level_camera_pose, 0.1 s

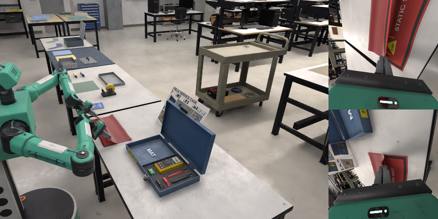R -340 888 1318, 61 72 34, -63 69 -35, 2. L -496 891 1601, 61 72 33, -63 69 -35, 2. Base. Camera 942, 1 46 89, 100 -2 0
R415722579561572534437569465002 L376723650561572533437569465002 B500500500

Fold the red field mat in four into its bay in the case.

R413725578565567536441574468000 L374726649565567536441574468000
